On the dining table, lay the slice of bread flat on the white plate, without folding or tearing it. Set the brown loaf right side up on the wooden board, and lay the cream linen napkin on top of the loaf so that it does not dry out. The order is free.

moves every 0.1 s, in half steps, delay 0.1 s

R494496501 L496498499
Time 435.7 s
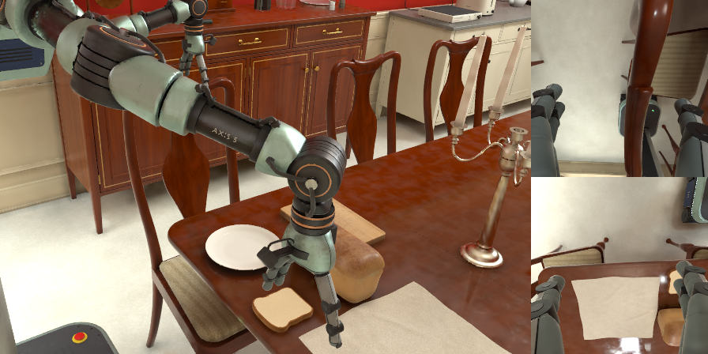C528 R521635404500600500442500581126t500425646i512574647m488574647e449554430 L448635674500600500558500419126t500575645i512426647m488426647e384589629

Rt500498499i500503499m500503499
Rt500490494i500510495m500510495
Rt500481487i500520488m500520488
Rt500477482i500524484m500524484
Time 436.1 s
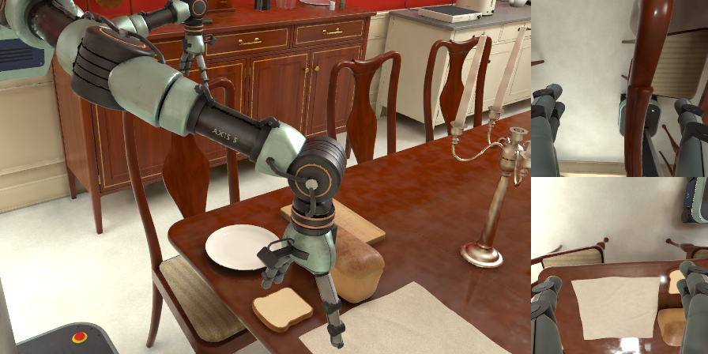C528 R521635404500600500442500581126t500419642i512579644m488579644e449554430 L448635674500600500558500419126t500575645i512426647m488426647e384589629

Rt500482485i500519486m500519486
Rt500490491
Ri500505496m500505496
hold
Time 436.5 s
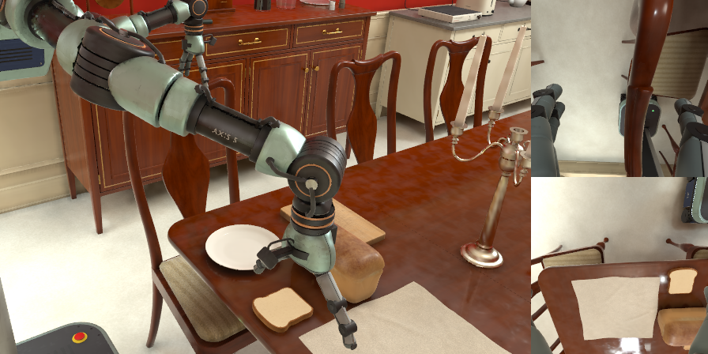C528 R521635404500600500442500581126t500399626i512601630m488601630e449554430 L448635674500600500558500419126t500575645i512426647m488426647e384589629

Rt500500501i500499500m500499500
R493500507500504500500t500509508i500488507m500488507 L500486502503500494500
R492504513502508500500t500512510i500487508m500487508 L503468507508500489500
R491510523502514500500t500512509i500487508m500487508e504488503 L504450511513500482500
R489518535502522502500t500512509i500488508m500488508e504482503 L508432513516500476500
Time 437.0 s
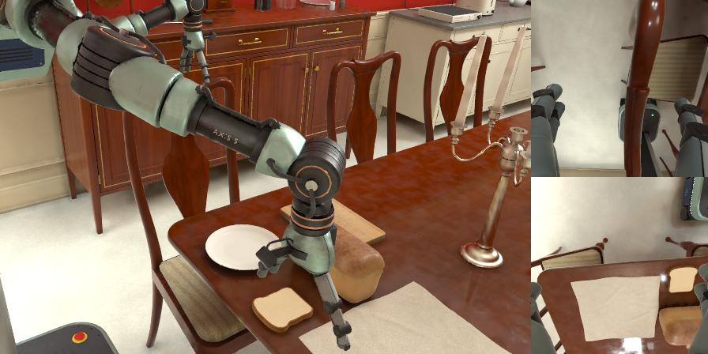C528 R521636406499600501445499584126t500407634i512590636m488590636e448554430 L449630675506600504558500419126t500575645i512426647m488426647e383591628

R487524545504528503500t500511508i500489508m500489508e504490503 L510424516518500472500
R486528551506532503500t500511507i500490507m500490507e497504495 L510422516520500471500
R486528553504534503500t500512506i500488505m500488505e493516495 L491428519520496475500
R486528551504534503500t500510503i500486502m500486502e489526494 L460444522515492482500
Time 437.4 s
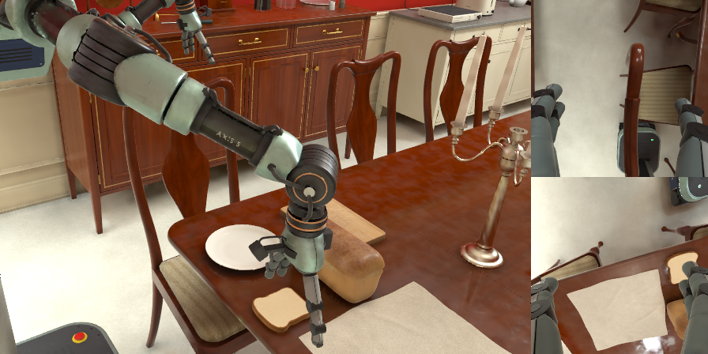C528 R519643415497600504465496594126t500420643i512577645m488577645e449552430 L452614679526595519559500419126t500575645i512426647m488426647e380595627

R486530551506534503500t500508502i500488501m500488501 L429466526510490487500
R486530553506534503500i500489500m500489500 L405490526505486495500
R486530555504536503500t500504500i500489500m500489500 L393502525502484500500
R486528551504536503500t500508500i500489500m500489500 L393504525502484500500
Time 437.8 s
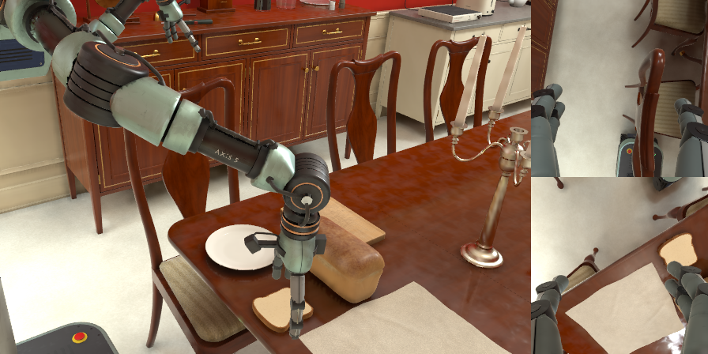C528 R517650427496600508491492599114t500430646i512561647m488561647e446559429 L435608684531591528566501425126t500575645i512426647m488426647e368602631

R486530551506534503500t500510500i500489500m500489500 L393502525502484500500
R486532551506534503500t500510500i500489500m500489500 L394502523502484502500
R488532551504534503500t500509500i500489500m500489500 L394502523500484502500
R488532551504534503500t500509500i500488500m500488500 L393504525500484500500
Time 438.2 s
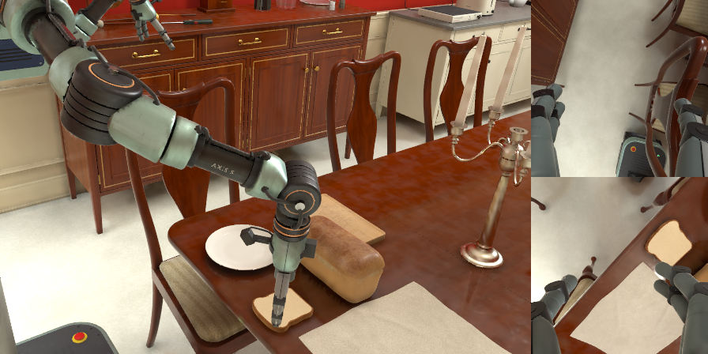C528 R515658438496599512518489598089t500442646i512548647m488548647e444567430 L413609689526591533575503433126t500575645i512426647m488426647e346607639

R489530549506534503500t500509500i500488500m500488500 L397504525502484500500
R489526545504532503500t500510500i500488500m500488500 L404502522502486500500
R490524541504528503500t500510500i500488500m500488500 L415500518500488500500
R492524537504524503500t500510500i500488500m500488500 L429500516500490500500
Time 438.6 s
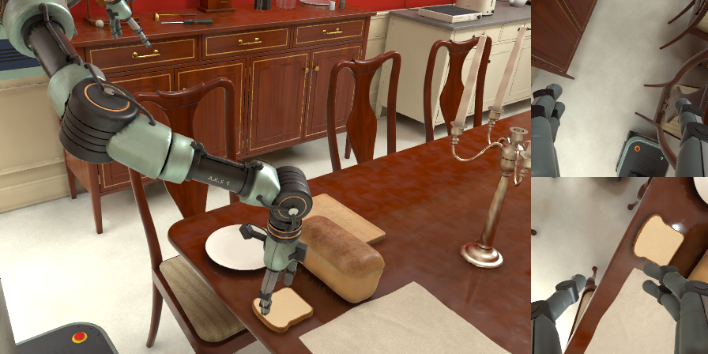C528 R513665449497599516542487590063t500453646i512534647m488534647e442575431 L391610695522590538582504443126t500575645i512426647m488426647e316598649

R493522533504522503500t500509500i500487500m500487500 L443500514500492500500
R493522533504524501500t500511500i500494500m500494500 L450500511500494500500
R493524535502526500500t500512500i500494500m500494500 L460500508500496500500
R490526539504526503500t500513500 L469498506500496500500
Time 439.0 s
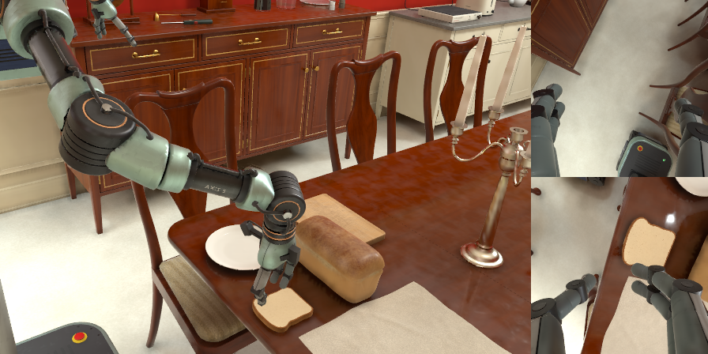C528 R512669456499598518556485582041t500463646i512522647m488522647e440581434 L380610697520590539585504447126t500575645i512426647m488426647e293574655

R492526541504528503500t500513500 L484498502
R491528545504530503500t500505499i500496499m500496499 L494496499
R492526539504528503500t500511496i500490497m500491497 L498498500498500500500e500502500
R493518531504522503500t500503500i500501500m500501500
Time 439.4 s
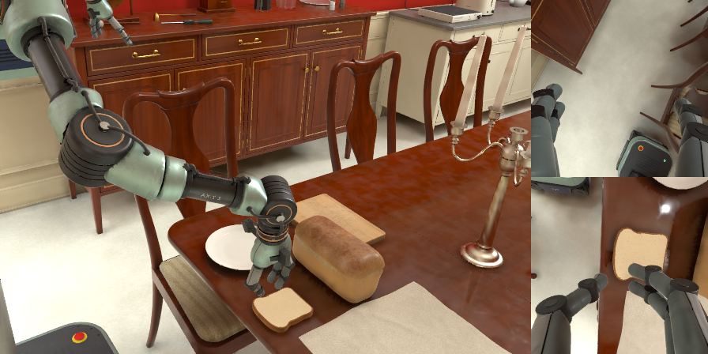C528 R510677466501598521574485565022t500478646i512517646m488517646e438588437 L376610698519590540586504449126t500575645i512426647m488426647e287552658

R495510521502514500500i500503501m500503501
R494508513502508500500
R495506505502504500500
R498500502500502500500i500501500
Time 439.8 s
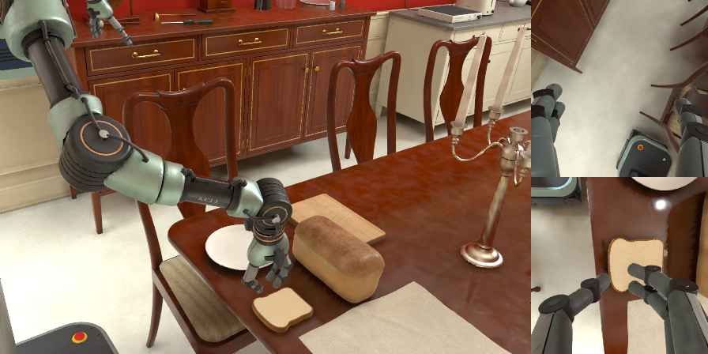C528 R509679471502597523581485557020t500481646i512518647m488518647e437592439 L376610698519590539586504449126t500575645i512426647m488426647e287553658

hold
R498498498
hold
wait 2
R496496497
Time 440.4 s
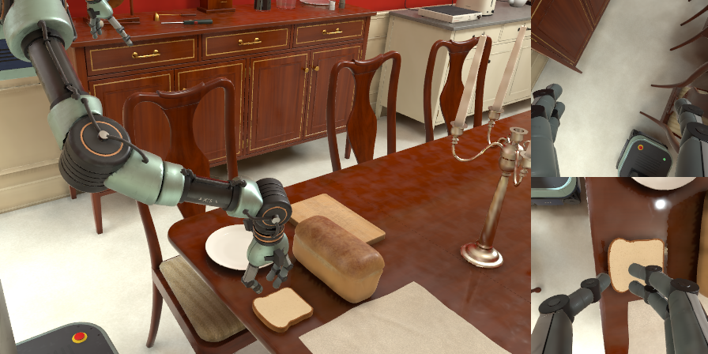C528 R509679471503597522581485557021t500481646i512519647m488518647e437592439 L376610698519590539586504449126t500575645i512426647m488426647e287553658

hold
hold
hold
R498514500495500495500
R498530500491500491500
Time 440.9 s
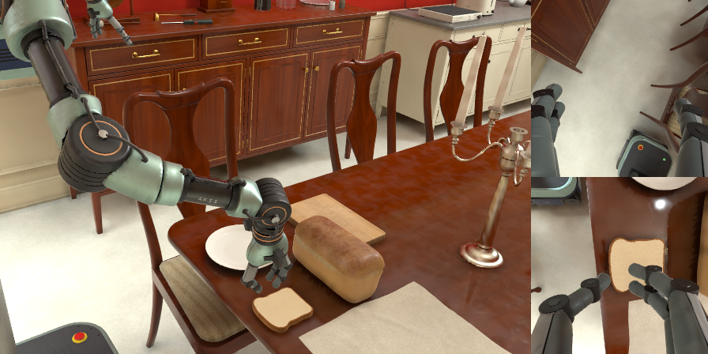C528 R509679471502597522581485557021t500481646i512519647m488518647e436592439 L376610698519590539586504449126t500575645i512426647m488426647e287553658

R498542500488502488500
R496546499484502487500
R496542499487500490500
R498536500
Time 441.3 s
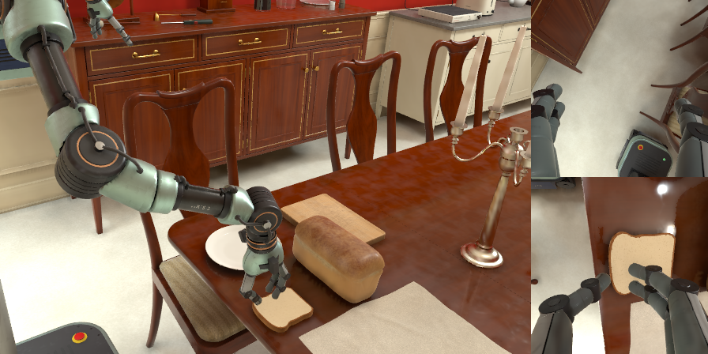C528 R509688471510599513580484558021t500481646i512519647m488518647e433598442 L376610698519590539586504449126t500575645i512426647m488426647e287553658

R498534498498500498500
R500534500498500498500
R498532500
R498530500
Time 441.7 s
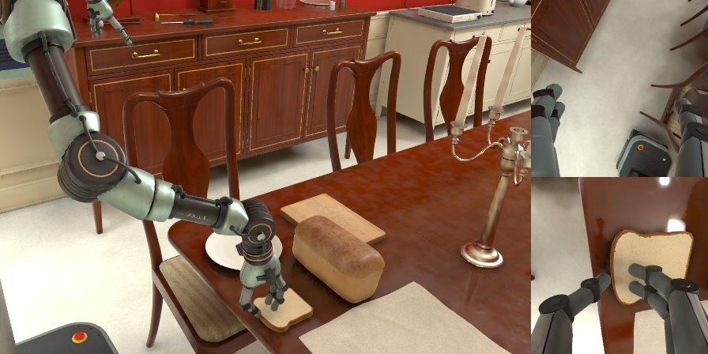C528 R509696470513599511579483558021t500481646i512519647m488518647e432603448 L376610698519590539586504449126t500575645i512426647m488426647e287553658

R498516498
hold
hold
Rt500498500
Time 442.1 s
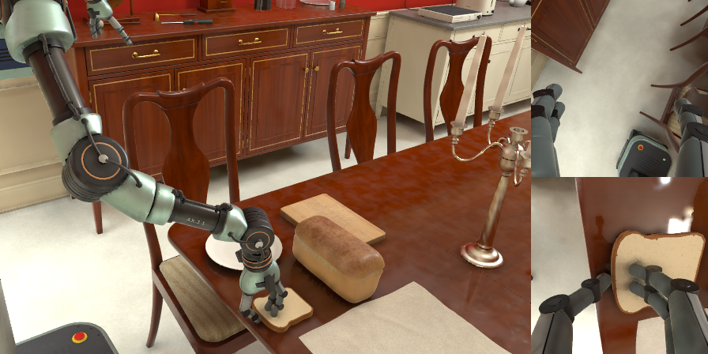C528 R509700471513599510579483559020t500482645i512518647m488518647e432605451 L376610698519590539586504449126t500575645i512426647m488426647e287553658

Rt500504500i500496500m500495500
R498498498i500495500
R498492498t500504500i500495500m500494500
Rt500505500i500495500m500494500
Rt500505500i500494500m500494500
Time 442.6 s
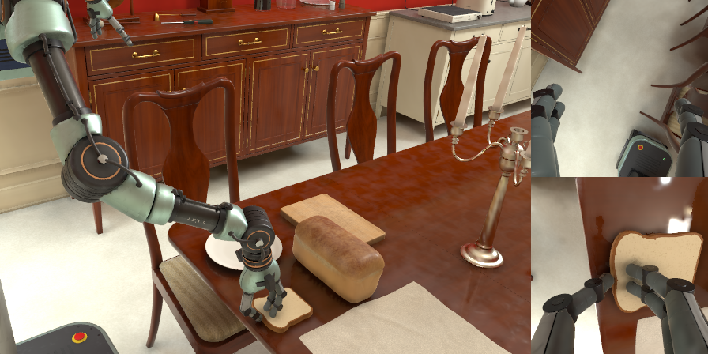C528 R509699470513599510579483559013t500485645i512515647m488515647e432605450 L376611698519590539586504449126t500575645i512426647m488426647e287553658

Rt500505500i500494500m500493499
R498498500t500505500i500494499m500493499
Rt500506500i500493499m500493499
Rt500506499i500493499m500493499
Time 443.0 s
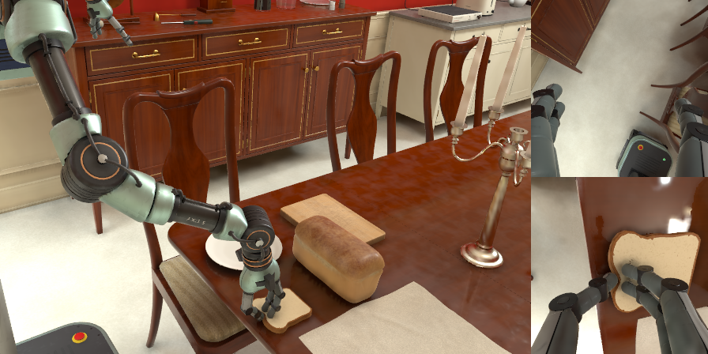C528 R509699470513599510579483558003t500490646i512510647m488509647e432605450 L376610698519590539586504449126t500575645i512426647m488426647e287553658

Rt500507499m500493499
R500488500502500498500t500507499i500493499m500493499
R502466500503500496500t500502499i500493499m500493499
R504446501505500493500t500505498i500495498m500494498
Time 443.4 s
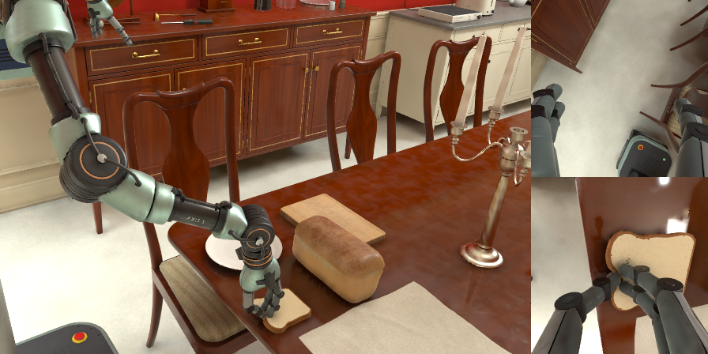C528 R509697471514598511579482558000t500493647i512507648m488506648e432604449 L376610698519590539586504449126t500575645i512426647m488426647e287553658

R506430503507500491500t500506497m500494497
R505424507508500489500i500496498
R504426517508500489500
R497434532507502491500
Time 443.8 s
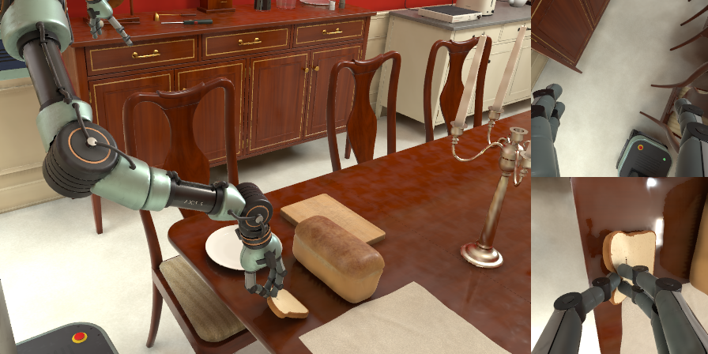C528 R511682472521596515578474557000t500492647i512506648m488505648e431594437 L376610698519590539586504449126t500575645i512426647m488426647e287553658

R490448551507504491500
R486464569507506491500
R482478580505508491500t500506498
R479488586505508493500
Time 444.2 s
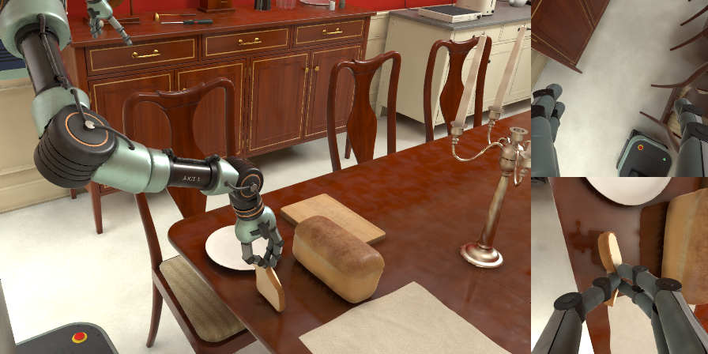C528 R509672485528594519578466553000t500493647i512506648m488505648e432586432 L376610698519590539586504449126t500575645i512426647m488426647e287553658

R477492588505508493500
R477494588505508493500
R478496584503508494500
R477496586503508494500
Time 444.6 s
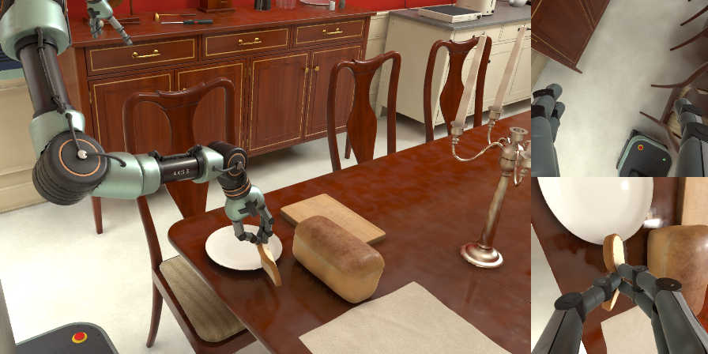C528 R505671501534592520579460547000t500493647i512506648m488505648e426600439 L376610698519590539586504449126t500575645i512426647m488426647e287553658

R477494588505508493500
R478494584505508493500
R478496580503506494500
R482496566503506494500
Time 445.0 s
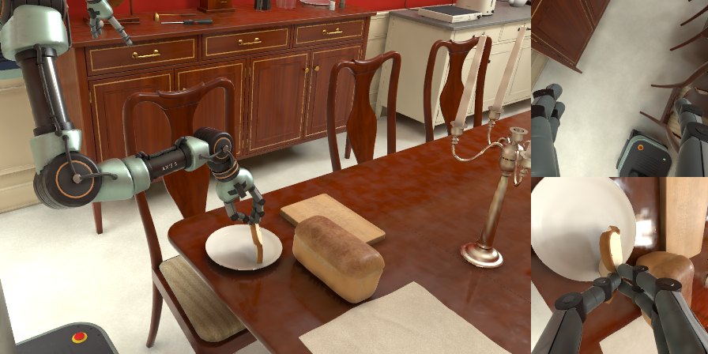C528 R500670523540589521580455540000t500493647i512506648m488505648e417615456 L376610698519590539586504449126t500575645i512426647m488426647e287553658

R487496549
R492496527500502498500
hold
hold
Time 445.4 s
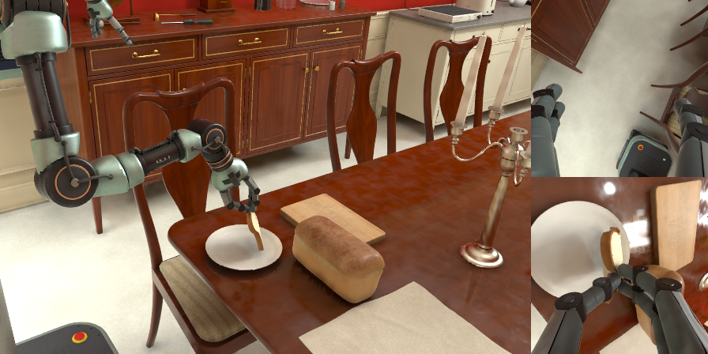C528 R498669533543588520579453538000t500493647i512506648m488505648e411622470 L376611698519590539586504449126t500575645i512426647m488426647e287553658

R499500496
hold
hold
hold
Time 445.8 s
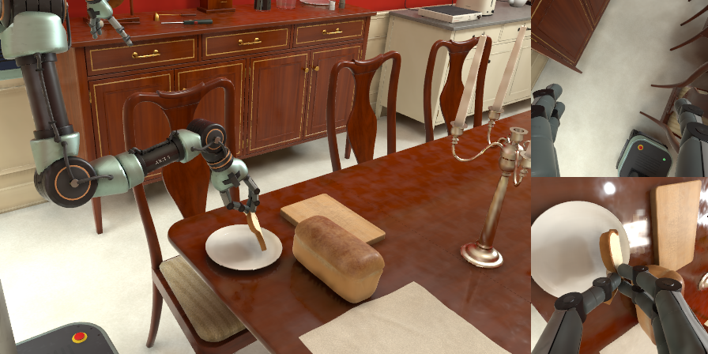C528 R498670532543588520579453538000t500493647i512506648m488505648e411622470 L376610698519590539586504449126t500575645i512426647m488426647e287553658

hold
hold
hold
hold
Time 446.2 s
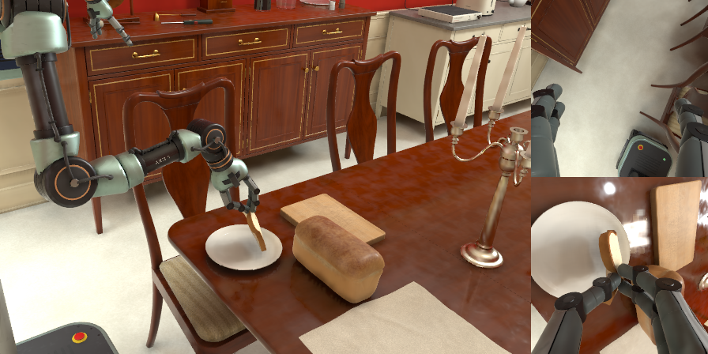C528 R498670532543588520579453538000t500493647i512506648m488505648e411622470 L376610698519590539586504449126t500575645i512426647m488426647e287553658

hold
R496518497
R492538497
R483548491500500502500
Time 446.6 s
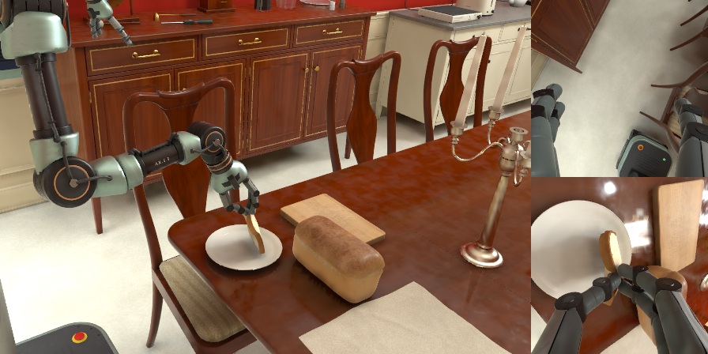C528 R497673532543588520579453538000t500493647i512506648m488505648e411622470 L376610698519590539586504449126t500575645i512426647m488426647e287553658

R475546488499500504500
R468544483497500506500
R464540481497500506500
R468538483497500508500
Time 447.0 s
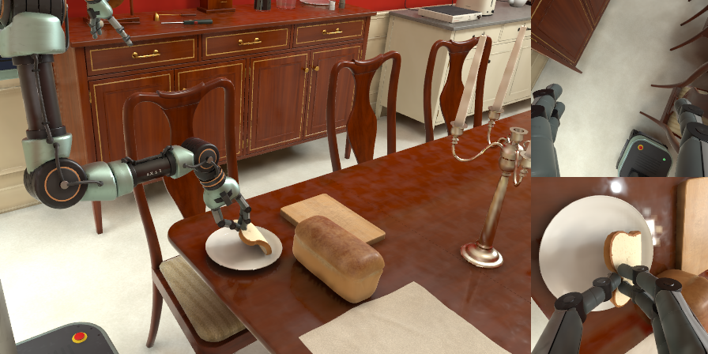C528 R492683530540590519581456539000t500493647i512506648m488505648e406623470 L376610698519590539586504449126t500575645i512426647m488426647e287553658

R474538486497500508500
R481534489497500508500
R483532491497500508500
R487532492497500508500
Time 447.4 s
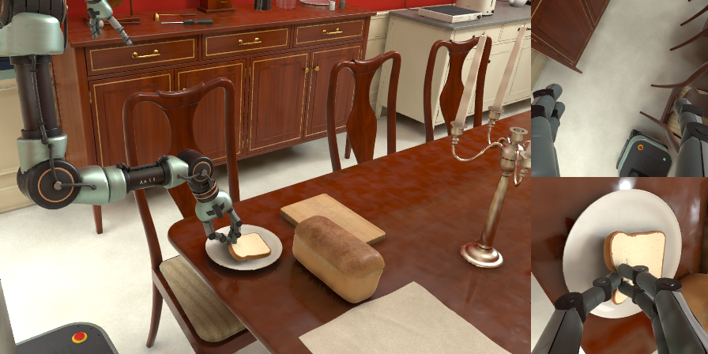C528 R486691527534592516583462540000t500493647i512506648m488505648e403623471 L376610698519590539586504449126t500575645i512426647m488426647e287553658

R491528495497500506500
R494516497
hold
hold
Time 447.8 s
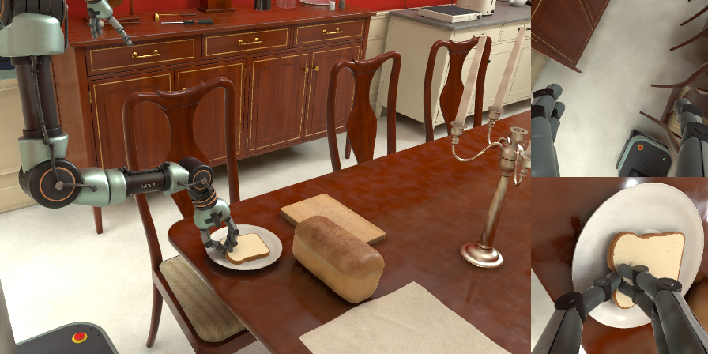C528 R485696526531594515585465541000t500493647i512506648m488505648e403624473 L376610698519590539586504449126t500575645i512426647m488426647e287553658

R498496498
R500494498t500501499i500500499m500500499
R500490498t500493499i500507499m500508499
R500484498t500488499i500512499m500513499
R498476498t500488499i500512499m500513499
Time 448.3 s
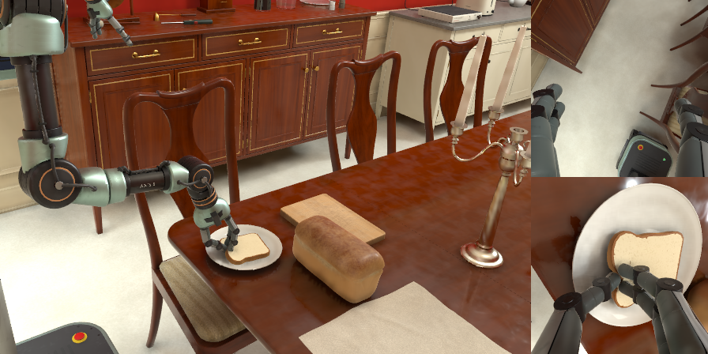C528 R485695526531594515585465541000t500492646i512507647m488507647e403624472 L376610698519590539586504449126t500575645i512426647m488426647e287553658

R498468498i500508500m500508500
R498460498t500497500
R500454498
R500458498
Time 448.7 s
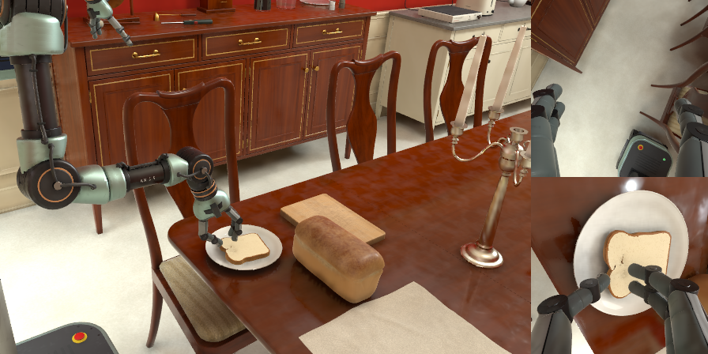C528 R484688526532594515584465541021t500480645i512518647m488518647e403623470 L376610698519590539586504449126t500575645i512426647m488426647e287553658

R498466498
R498480498
hold
hold
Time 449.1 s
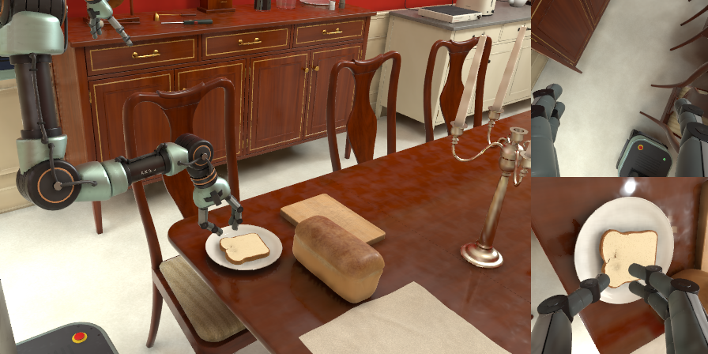C528 R484681526531594515585465541021t500480646i512519647m488518647e404622468 L376610698519590539586504449126t500575645i512426647m488426647e287553658

R500498498
hold
R500484498t500492500i500508500m500508500
R501460496t500484500i500517500m500517500
R507434495t500477500i500524500m500524500
R513414494t500474500i500527500m500527500
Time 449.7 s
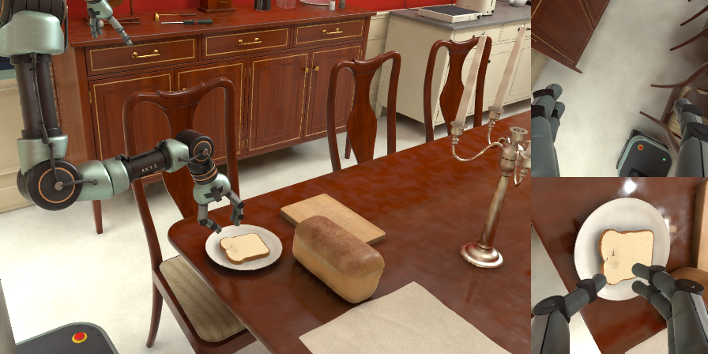C528 R485677526532594515585465540035t500473646i512526647m488525647e405622466 L376611698519590539586504449126t500575645i512426647m488426647e287553658

R521406493502498498500t500473500i500527500m500528500
R530402490t500473499i500526499m500527499
R534400489502498498500t500473497i500527497m500527497
R532404489502498498500t500474492i500527492m500527492
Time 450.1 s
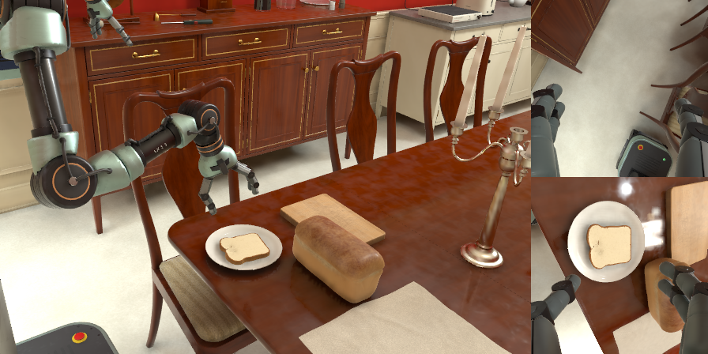C528 R489657525532593516584464541102t500440646i512558647m488559648e417616458 L376610698519590539586504449126t500575645i512426647m488426647e287553658

R532402489503496496500t500480491i500521491m500520491
R532402489m500512493
R532402489502498498500t500494497
R532404489503498496500
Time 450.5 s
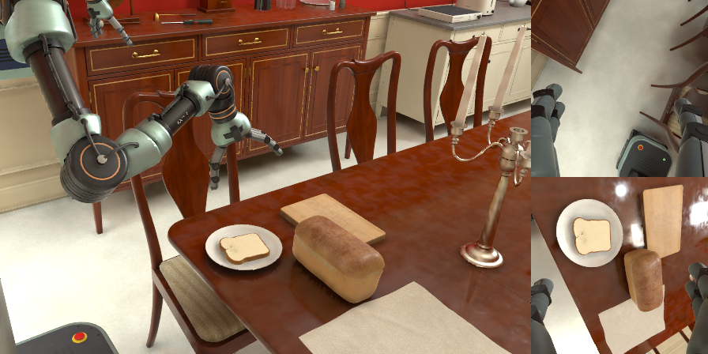C528 R497635523534592518582462542126t500413638i512586639m488586639e434603449 L376610698519590539586504449126t500575645i512426647m488426647e287553658

R532402489503496496500
R532402489
R532402489502498498500
R532402489503498496500
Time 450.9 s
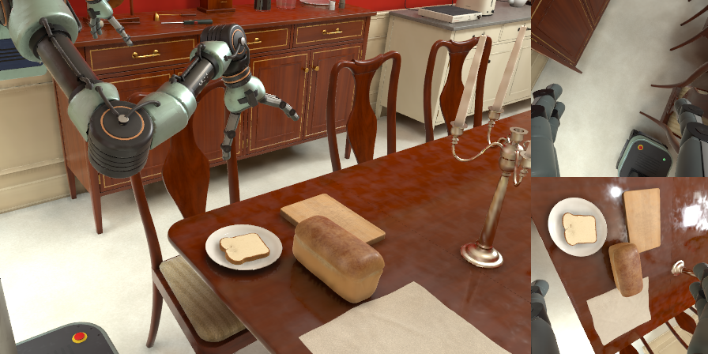C528 R504614521535591520580459543126t500411637i512588638m488588638e447585443 L376610698519590539586504449126t500575645i512426647m488426647e287553658

R536404487503496496500
R541408486503496496500
R553416484503496496500
R568428480500496498500
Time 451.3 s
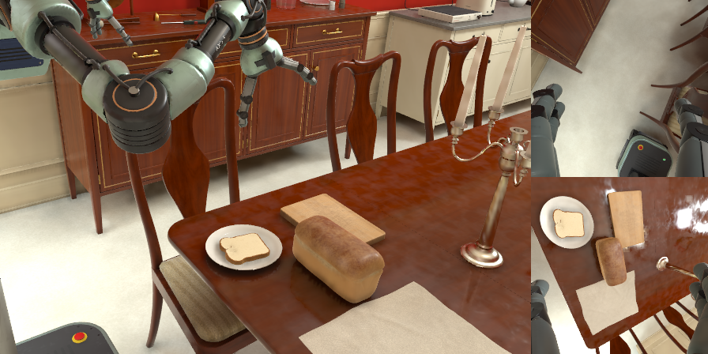C528 R513593518537590523579457544126t500411637i512588638m488588638e455576444 L376610698519590539586504449126t500575645i512426647m488426647e287553658

R580448477498494500500
R590466477496494499500
R594482477494494499500
R590494477494494501500
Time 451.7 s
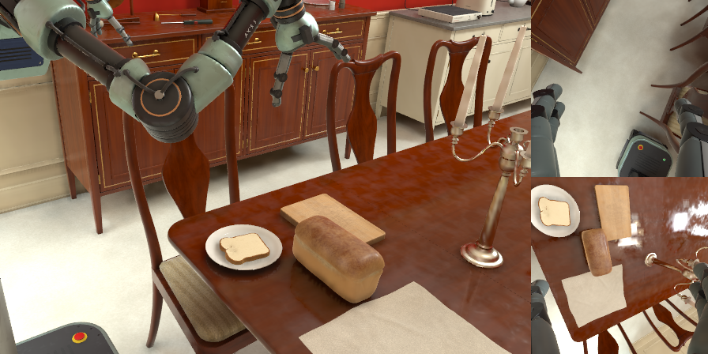C528 R530581514536590524576457548126t500411637i512588638m488588638e464578459 L376610698519590539586504449126t500575645i512426647m488426647e287553658

R578498479496496499500
R557500482496498497500
R534500487496498497500
hold
